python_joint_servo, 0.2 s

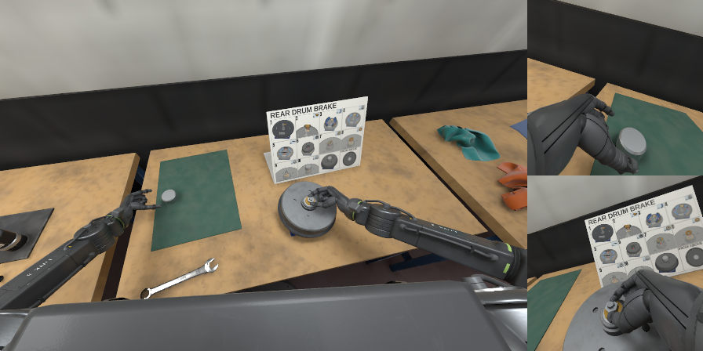R joints -1 74 -42 125 -2 -11 126, 391 -179 125, 10 82 -57, 99 -16 -6, 5, tips 7 29 103, 14 54 106, 5 38 52, -8 36 47, -18 35 42. L joints -25 62 -8 99 -25 -4 151, 456 393 68, 51 -64 -58, -78 -63 0, 51, tips 12 4 104, 13 -83 105, 6 -37 62, -8 -34 56, -18 -33 50. Torso joints 791. Base. Head -3 54. Camera 123 -2 652, 58 -3 -81, -5 -100 0
right.servo_j([-0.024, 1.296, -0.732, 2.184, -0.043, -0.188, 2.202])
right.gripper.move(0.005)
right.move_thumb(0.007, 0.029, 0.103)
right.move_index(0.014, 0.054, 0.106)
right.move_middle(0.005, 0.038, 0.052)
right.move_ring(-0.008, 0.036, 0.047)
right.move_little(-0.018, 0.035, 0.042)
left.servo_j([-0.438, 1.090, -0.132, 1.726, -0.442, -0.072, 2.631])
left.gripper.move(0.051)
left.move_thumb(0.012, 0.004, 0.104)
left.move_index(0.013, -0.083, 0.105)
left.move_middle(0.006, -0.037, 0.062)
left.move_ring(-0.008, -0.034, 0.056)
left.move_little(-0.018, -0.033, 0.050)
torso.move(0.791)
base.move(0.000, 0.000, 0.000)
head.move(-0.051, 0.950)

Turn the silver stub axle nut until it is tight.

right.servo_j([-0.096, 1.263, -0.662, 2.188, -0.088, -0.220, 2.225])
right.gripper.move(0.000)
right.move_thumb(0.018, 0.060, 0.087)
right.move_index(0.020, 0.019, 0.085)
left.servo_j([-0.437, 1.092, -0.134, 1.728, -0.441, -0.075, 2.632])
left.move_index(0.012, -0.083, 0.105)
